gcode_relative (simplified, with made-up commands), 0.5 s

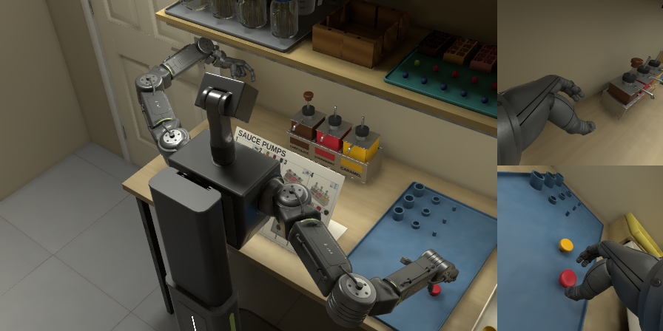R 279 -560 56, 0 0 -100, 100 -8 0, 50, tips 13 8 104, 20 70 105, 5 71 105, -8 34 56, -18 33 50. L 580 357 244, -16 -62 -77, -97 26 0, 49, tips 13 -8 104, 20 -70 106, 5 -70 106, -8 -34 55, -18 -33 50. Base. Camera -767 -805 1391, 56 50 -66, 62 -78 -6

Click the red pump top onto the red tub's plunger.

T1 G91 G1 X-1.1 Y-0.9 Z-21.9 A0.0 B0.0 C0.0 S49.8
T2 G91 G1 X0.0 Y0.0 Z0.0 A0.0 B0.0 C0.0 S48.8
